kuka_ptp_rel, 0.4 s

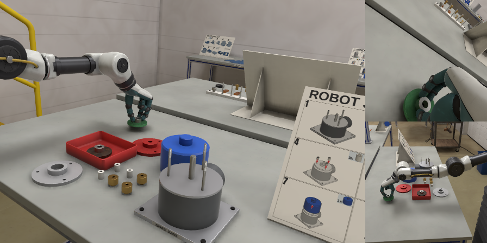R joints 68 -3 22 -7 -51 10, 747 -211 43, 0 0 -100, 100 -9 0, 19, tips 15 30 124, 24 63 125, 6 66 125, -10 42 56, -22 42 51. Torso joints 337. Base. Camera 39 -909 387, 77 54 -33, 60 -80 8

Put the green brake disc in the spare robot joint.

PTP_REL {A1 -0.27, A2 0.07, A3 0.73, A4 0.15, A5 -0.33, A6 -0.15}
GRIP(4.4)
SET_base({forward -36.8, left -6.7, turn_left 0.00})
